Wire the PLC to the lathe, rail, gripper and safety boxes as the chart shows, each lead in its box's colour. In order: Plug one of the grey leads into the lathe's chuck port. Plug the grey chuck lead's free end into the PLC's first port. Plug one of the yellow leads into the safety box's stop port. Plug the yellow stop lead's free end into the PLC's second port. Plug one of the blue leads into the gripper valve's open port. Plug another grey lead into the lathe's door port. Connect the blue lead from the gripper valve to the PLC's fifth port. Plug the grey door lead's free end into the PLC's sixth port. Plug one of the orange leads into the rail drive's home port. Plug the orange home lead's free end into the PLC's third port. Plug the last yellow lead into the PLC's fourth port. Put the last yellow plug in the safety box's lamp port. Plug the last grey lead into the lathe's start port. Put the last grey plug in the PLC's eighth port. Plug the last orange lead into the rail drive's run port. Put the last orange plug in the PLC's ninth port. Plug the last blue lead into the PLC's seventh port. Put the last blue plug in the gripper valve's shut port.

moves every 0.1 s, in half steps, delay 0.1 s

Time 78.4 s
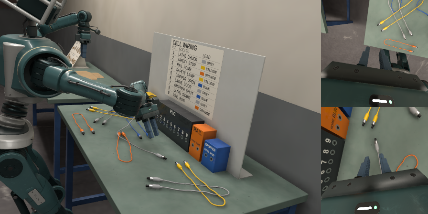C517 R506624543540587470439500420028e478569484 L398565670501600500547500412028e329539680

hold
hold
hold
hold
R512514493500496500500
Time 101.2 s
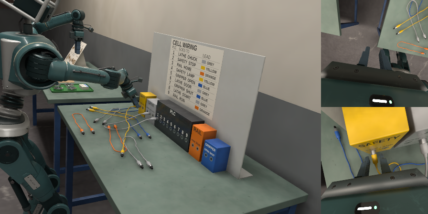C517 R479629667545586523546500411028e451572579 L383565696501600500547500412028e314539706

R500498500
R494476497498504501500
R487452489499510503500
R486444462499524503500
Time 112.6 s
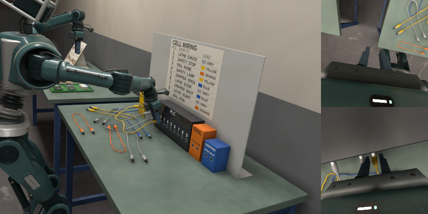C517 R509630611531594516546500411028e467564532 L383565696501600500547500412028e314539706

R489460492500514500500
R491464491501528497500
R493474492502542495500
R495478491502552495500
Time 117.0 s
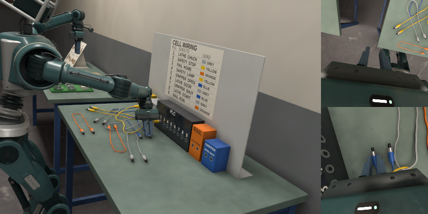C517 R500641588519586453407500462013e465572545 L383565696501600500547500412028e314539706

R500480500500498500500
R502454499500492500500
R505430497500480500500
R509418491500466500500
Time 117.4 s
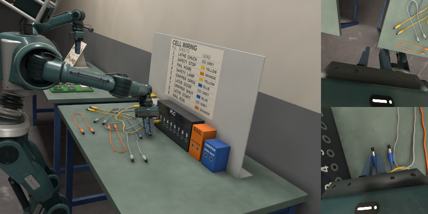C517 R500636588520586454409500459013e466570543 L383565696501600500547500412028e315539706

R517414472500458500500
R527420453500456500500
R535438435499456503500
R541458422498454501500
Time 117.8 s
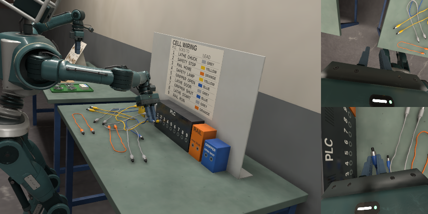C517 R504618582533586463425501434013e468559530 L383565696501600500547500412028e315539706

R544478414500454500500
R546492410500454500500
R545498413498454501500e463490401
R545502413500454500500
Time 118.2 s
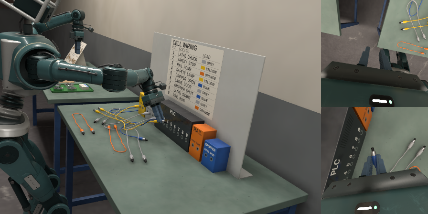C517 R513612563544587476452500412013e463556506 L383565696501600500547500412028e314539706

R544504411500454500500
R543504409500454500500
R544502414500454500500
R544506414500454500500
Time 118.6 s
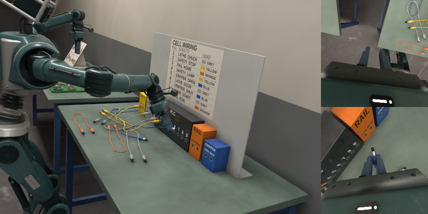C517 R523612544550586493486500401013e452556487 L383565696501600500547500412028e314539706

R546512415500452500500
R551520419500452500500
R553534436500454500500
R556544453499456498500
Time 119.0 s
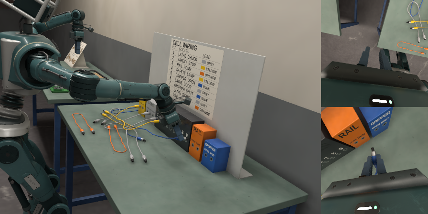C517 R534615525549587511521501402013e445558478 L383565696501600500547500412028e314539706

R549548477499466498500
R537546496497478499500
R526538506497488499500
R521530509
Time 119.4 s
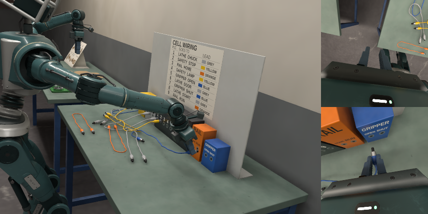C517 R545625519545586523545500411013e450561483 L383565696501600500547500412028e314539706

R510516506
hold
R499500498
R500500500
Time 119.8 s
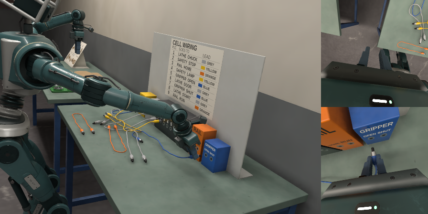C517 R547629520545586523546500411013e452563487 L383565696501600500547500412028e314539706

hold
hold
hold
R516500507500498500500
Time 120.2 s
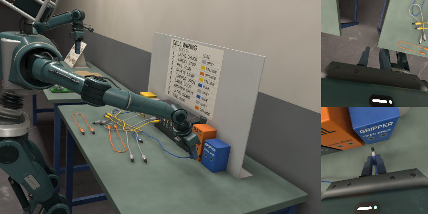C517 R547629520545586523546500411013e453563487 L383565696501600500547500412028e314539706

R530500513500496500500
R527502512
R518500508
R513498507
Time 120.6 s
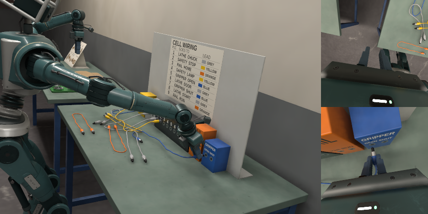C517 R552630522544587524548500412013e456565492 L383565696501600500547500412028e314539706

R513500507
hold
hold
hold
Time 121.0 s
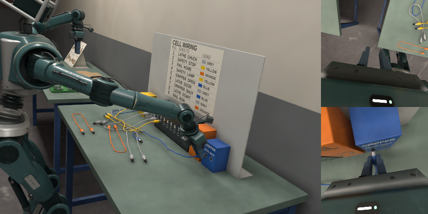C517 R554629523544586524548500412013e458565496 L383565696501600500547500412028e314539706

R510502506
R517502509
R518502511
R518502511
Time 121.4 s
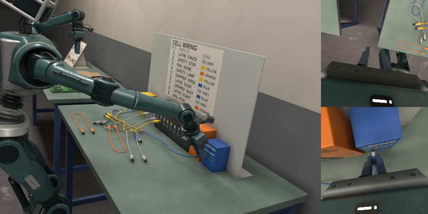C517 R555629523544587524548500412013e459566498 L383565696501600500547500412028e314539706

R518502511
hold
hold
hold
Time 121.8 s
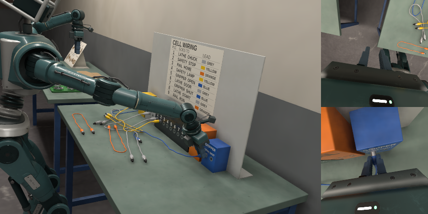C517 R556629524543587523548500412013e460566500 L383565696501600500547500412028e314539706

R504502503
R497502499
hold
R497502499
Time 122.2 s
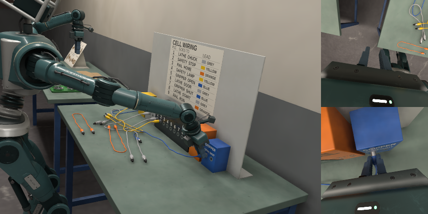C517 R556629524544586524548500412013e459566498 L383565696501600500547500412028e314539706

hold
hold
hold
hold
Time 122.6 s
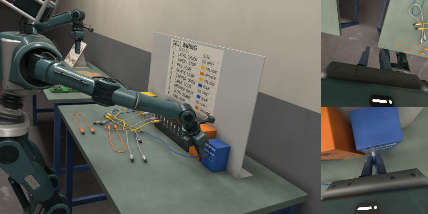C517 R556629524545586524548499412013e459566498 L383565696501600500547500412028e314539706

hold
hold
hold
hold
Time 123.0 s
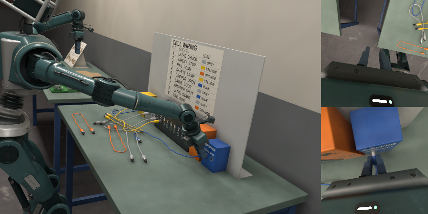C517 R556629524545586524548500412013e459566498 L383565696501600500547500412028e314539706

hold
hold
hold
hold
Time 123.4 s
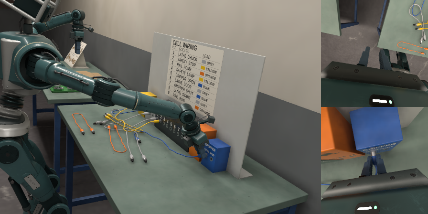C517 R556629524545586524548500412013e459566498 L383565696501600500547500412028e314539706

hold
hold
hold
hold
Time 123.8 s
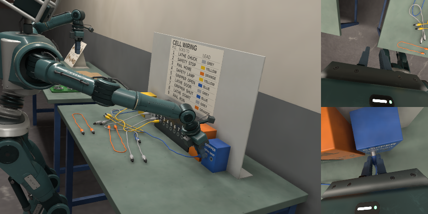C517 R556629524545586524548500412013e459566498 L383565696501600500547500412028e314539706

hold
hold
hold
hold
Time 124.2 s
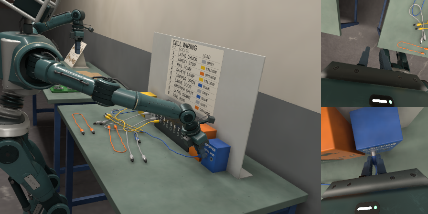C517 R556629524545586524548500412013e459566498 L383565696501600500547500412028e314539706

hold
hold
hold
hold
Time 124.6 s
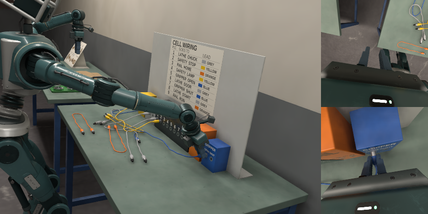C517 R556629524545586524548500412013e459566498 L383565696501600500547500412028e314539706

hold
hold
hold
hold
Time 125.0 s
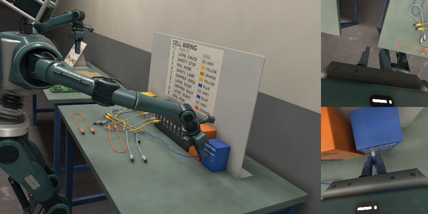C517 R556629524545586524548500412013e459566498 L383565696501600500547500412028e314539706

hold
hold
hold
hold
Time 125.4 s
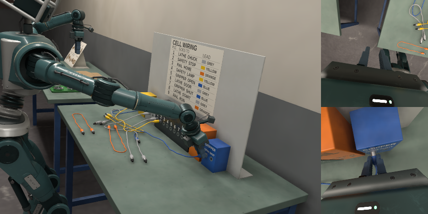C517 R556629524545586524548500412013e459566498 L383565696501600500547500412028e314539706

hold
hold
hold
hold
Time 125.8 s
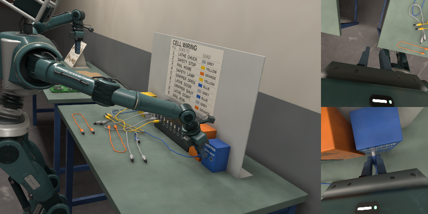C517 R556629524545586524548500412013e459566498 L383565696501600500547500412028e314539706

hold
hold
hold
hold
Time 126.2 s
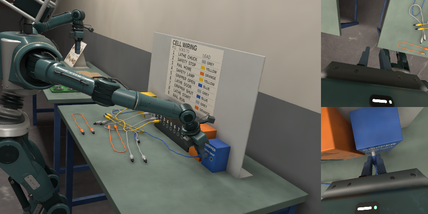C517 R556629524545586524548500412013e459566498 L383565696501600500547500412028e314539706

hold
hold
hold
hold
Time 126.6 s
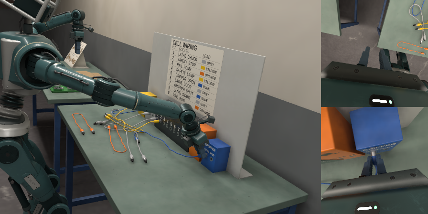C517 R556629524545586524548500412013e459566498 L383565696501600500547500412028e314539706

hold
R497500499501500502514
hold
R497500499
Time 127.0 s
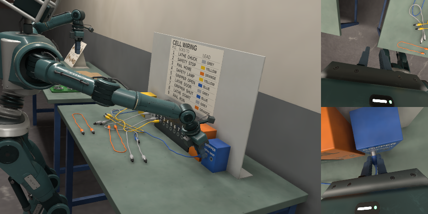C517 R556630524545586524548500412015e459566498 L383565696501600500547500412028e314539706

hold
R496488497500502500500e498484492
R492466493500506500500
R482452492500516500500
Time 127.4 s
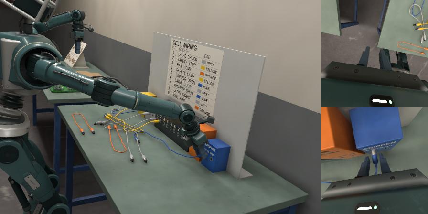C517 R555629524544586524547500412027e458564497 L383565696501600500547500412028e314539706

R470454496498530501500
R455462502498542501500
R440476508500550500500
R430484514500556500500
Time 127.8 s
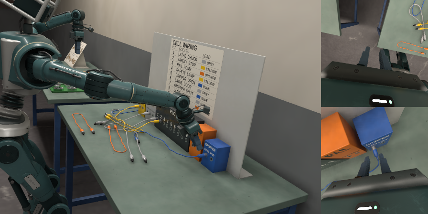C517 R549619523548586514528499404027e453557488 L383565696501600500547500412028e314539706

R425492517500560500500
R421496519500562500500
R418500521501562502500
R419502523501560502500
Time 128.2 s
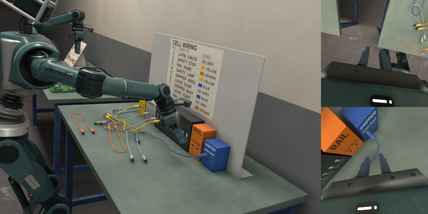C517 R532616526550586491484500401027e449555482 L383565696501600500547500412028e314539706

R416504522501560502500
R414510523501562502500
R416518522501562502500e524500530
R418524521499560503500e525498536
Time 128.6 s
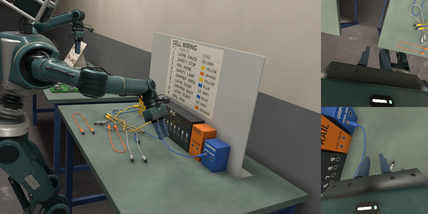C517 R513617531541586471441501419027e451555484 L383565696501600500547500412028e314539706

R424532520499556503500
R435534515499550503500
R453532510501540502500
R472524507500526500500
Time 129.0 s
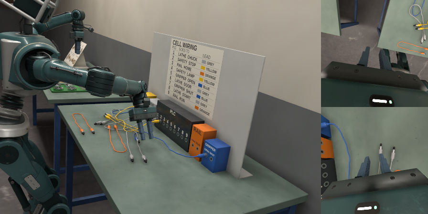C517 R497623535526586457413500450027e455556491 L383565696501600500547500412028e315539706

R486512503498512501500
R495504503501504502500
hold
hold
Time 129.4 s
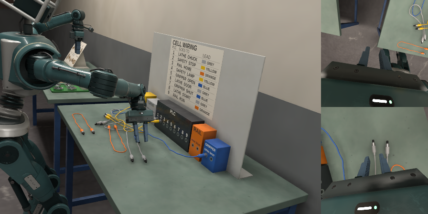C517 R493626536520586454408500461027e457558493 L383565696501600500547500412028e315539706

hold
R507514484500504500500
R514528472500508500500
R515536466500508500500
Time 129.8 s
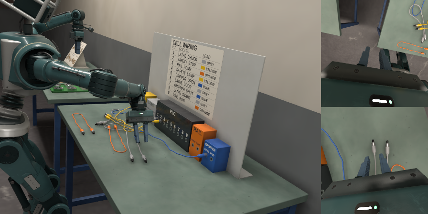C517 R494627535519587454407500462027e456558492 L383565696501600500547500412028e314539706

R516540468500508500500
R511542475500508500500
R506538483
R503530489500502500500
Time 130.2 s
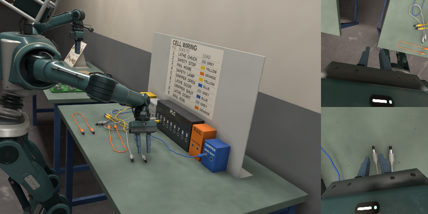C517 R497636528516587453405500469027e456561491 L383565696501600500547500412028e314539706

R503522494
R502512499
hold
hold
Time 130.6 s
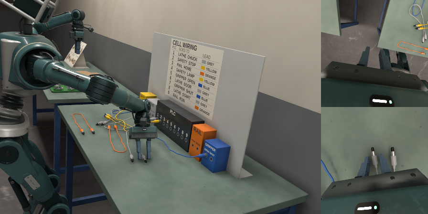C517 R497641526515587452405500470027e456563492 L383565696501600500547500412028e314539706

hold
hold
hold
hold
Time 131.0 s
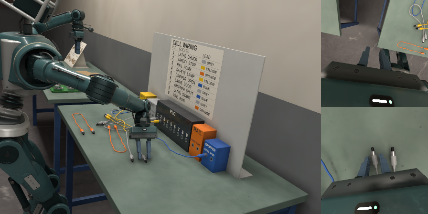C517 R497641526515587452405500470028e456563492 L383565696501600500547500412028e314539706

hold
R500504500500500500472
R500502500
hold
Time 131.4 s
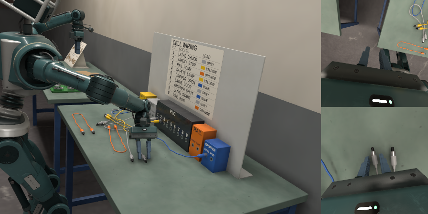C517 R497641526515586452405500470024e456563492 L383565696501600500547500412028e314539706

hold
hold
hold
hold
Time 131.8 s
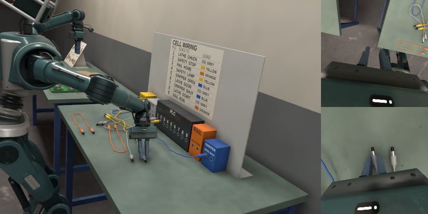C517 R497641526515586452405500470013e456563492 L383565696501600500547500412028e314539706

R502476499500496500500
R501448502500492500500
R499420510500478500500e488468479
R498406522500466500500
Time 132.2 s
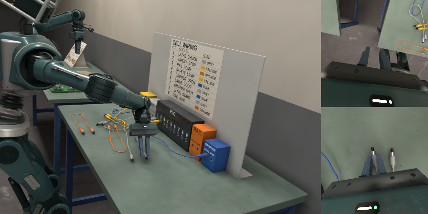C517 R498635526517587453406500467013e455561490 L383565696501600500547500412028e315539706

R493408545500460500500
R488424569498458501500
R483446589498458501500
R480468603500458500500
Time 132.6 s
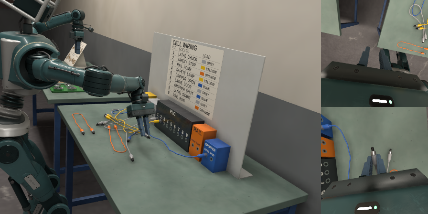C517 R496618534528587459417501444013e454554488 L383565696501600500547500412028e314539706

R477486611500458500500e533482559
R478496613500458500500
R477500611500458500500
R476504612500458500500
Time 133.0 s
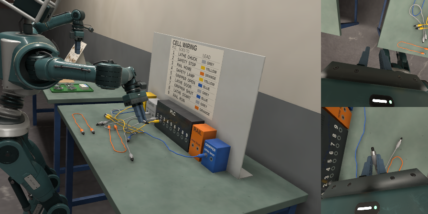C517 R491611560541586471443500418013e461551502 L383565696501600500547500412028e314539706

R476504612500458500500
R476502612501458502500e518494573
R476502612501458502500e513494573
R476502612502458499500e508498580
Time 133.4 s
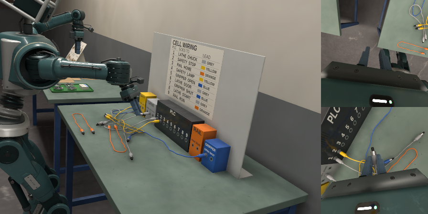C517 R485612585548587485472499404013e466551519 L383565696501600500547500412028e314539706

R475504615502456499500e504500578
R476504612500456500500
R477508611500458500500
R483514613502458499500
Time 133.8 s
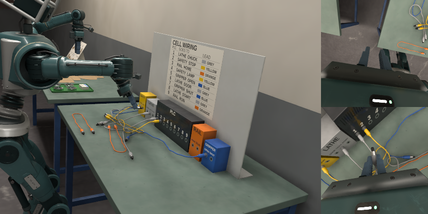C517 R480613610550587502505499400013e467551536 L383565696501600500547500412028e314539706

R492528610502458499500
R504542601500458500500
R515550576501466502500
R523552554503474501500
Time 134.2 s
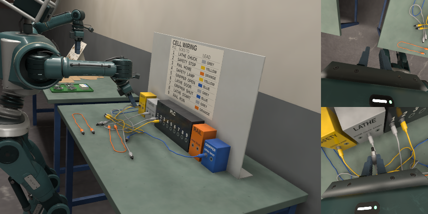C517 R477619634547587517536499407013e465555552 L383565696501600500547500412028e314539706

R526546529502486499500e495522519
R523536512
R514518504
hold
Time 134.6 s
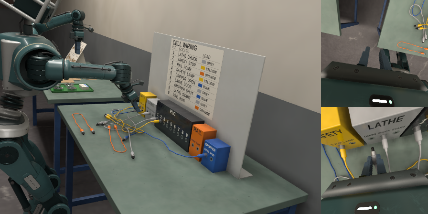C517 R482629642545586524547500412013e464561557 L383565696501600500547500412028e315539706

R502500499
hold
hold
hold
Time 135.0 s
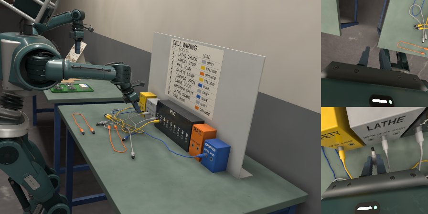C517 R483629642545586524547500412013e464561557 L383565696501600500547500412028e315539706

R512502505
R524502510
R524502510
R517500509
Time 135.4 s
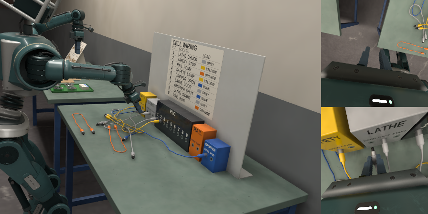C517 R485630643545586524547500412013e464562558 L383565696501600500547500412028e315539706

R513500507500498500500
R513500507
R509500504
hold
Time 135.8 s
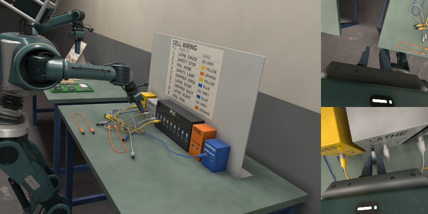C517 R488630645544586524548500412013e463562559 L383565696501600500547500412028e315539706

hold
R509502504
R516502507
R518502508
